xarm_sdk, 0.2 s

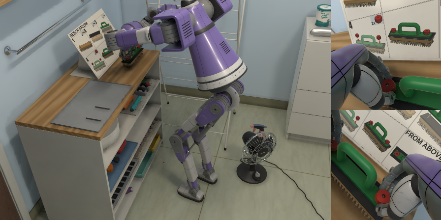R 535 -128 68, -11 13 -99, 81 59 -1, 24, tips 15 27 124, 24 66 125, 6 65 126, -10 40 66. L 491 29 67, 14 -10 -98, -62 -79 0, 21, tips 16 -31 123, 24 -67 125, 6 -66 124, -10 -40 63. Base. Camera -819 1501 1081, 47 -66 -59, -83 -56 -3
right.set_servo_cartesian([535.3, -128.1, 67.8, -179.4, -9.9, 125.8])
right.set_gripper_position(210)
right.move_thumb(15.0, 26.9, 124.0)
right.move_index(23.8, 65.8, 125.5)
right.move_middle(6.1, 65.4, 125.5)
right.move_ring(-9.7, 40.0, 65.8)
left.set_servo_cartesian([490.7, 29.3, 67.1, -179.7, -10.0, -38.3])
left.set_gripper_position(184)
left.move_thumb(15.8, -30.5, 123.2)
left.move_index(23.8, -66.8, 125.0)
left.move_middle(6.3, -65.8, 124.4)
left.move_ring(-9.7, -40.0, 62.9)
base.move(0.0, 0.0, 0.0)

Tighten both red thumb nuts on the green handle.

right.set_servo_cartesian([533.5, -126.8, 67.8, -179.7, -9.5, 100.3])
right.set_gripper_position(43)
right.move_thumb(16.0, 40.9, 120.0)
right.move_index(22.8, 57.8, 123.5)
right.move_middle(6.1, 58.4, 122.5)
right.move_ring(-9.7, 40.0, 62.9)
left.set_servo_cartesian([488.6, 30.4, 67.1, -179.7, -10.0, -63.8])
left.set_gripper_position(51)
left.move_thumb(15.8, -39.0, 121.0)
left.move_index(22.7, -59.8, 123.0)
left.move_middle(6.2, -61.4, 123.1)
left.move_ring(-9.7, -40.0, 60.5)
base.move(-0.1, 0.0, 0.0)
